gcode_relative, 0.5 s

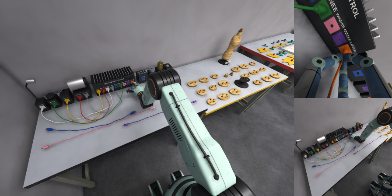R 746 20 46, 98 5 -18, 14 -83 54, 2, tips 0 -9 147, 7 4 147, -8 5 149. Base. Camera 46 181 681, 62 -24 -75, -37 -93 0

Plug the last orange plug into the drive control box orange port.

G91 G1 X1.5 Y-0.1 Z-0.4 A0.0 B0.0 C0.0 S0.0
M100 (thumb) 0.0 2.6 -1.8
M100 (middle) 0.0 -1.6 -2.5
